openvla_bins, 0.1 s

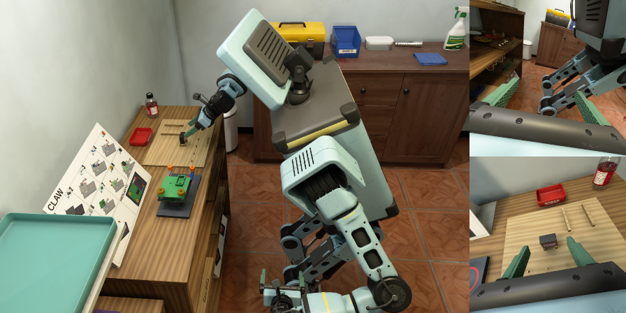R -193 -117 1574, -72 48 50, 10 -64 76, 73. L 157 392 1227, 12 -40 91, 99 3 -12, 110. Base. Camera 1839, -4 -77 -63

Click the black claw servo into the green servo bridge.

128 128 128 128 128 128 161 128 128 128 128 128 128 255 128 128 128
